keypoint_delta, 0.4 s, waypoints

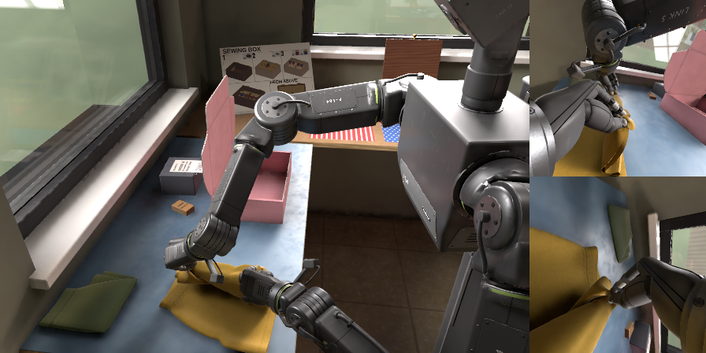R -191 685 715, 4 83 55, -99 8 -6, 0, tips 13 30 105, 15 43 106, 4 43 106, -11 38 102, -23 40 92. L -27 650 662, -7 51 85, 98 21 -5, 0, tips 12 -29 105, 17 -42 105, 3 -43 106, -11 -38 102, -23 -40 92. Base. Camera 753, -1 52 85, 100 1 0

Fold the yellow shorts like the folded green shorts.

R495519475499488517508487518t503527489i501486494m500492496r500500500l500500500 L498536467493476513502478511t502485495i499510496m501505497r500500501 B500500500
